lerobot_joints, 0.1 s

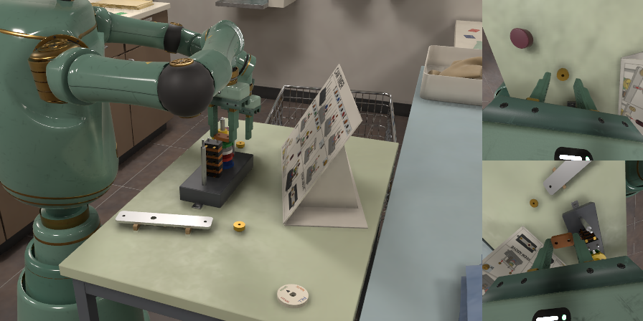R joints 106 52 -92 125 -120 111 -11, 399 -205 193, 0 -1 -100, -73 68 0, 39. L joints 82 27 -87 88 108 -104 -42, 514 119 47, 0 1 -100, 69 -72 0, 46. Torso joints 307. Base. Camera 189 -1278 662, 20 87 -44, 97 -23 0
{"right_j1.pos": 105.9, "right_j2.pos": 52.1, "right_j3.pos": -91.7, "right_j4.pos": 124.8, "right_j5.pos": -119.9, "right_j6.pos": 111.2, "right_j7.pos": -10.6, "right_grip.pos": 36, "left_j1.pos": 82.0, "left_j2.pos": 26.8, "left_j3.pos": -86.8, "left_j4.pos": 88.3, "left_j5.pos": 107.8, "left_j6.pos": -103.5, "left_j7.pos": -42.1, "left_grip.pos": 41, "t1.pos": 307.3, "forward.pos": 0.0, "left.pos": 0.0, "turn_left.pos": 0.0}

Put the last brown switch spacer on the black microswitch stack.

{"right_j1.pos": 105.4, "right_j2.pos": 44.0, "right_j3.pos": -90.3, "right_j4.pos": 123.7, "right_j5.pos": -118.9, "right_j6.pos": 110.6, "right_j7.pos": -10.0, "right_grip.pos": 25, "left_j1.pos": 82.0, "left_j2.pos": 26.8, "left_j3.pos": -86.7, "left_j4.pos": 88.3, "left_j5.pos": 107.8, "left_j6.pos": -103.5, "left_j7.pos": -42.1, "left_grip.pos": 41, "t1.pos": 307.3, "forward.pos": 0.1, "left.pos": 0.0, "turn_left.pos": 0.0}
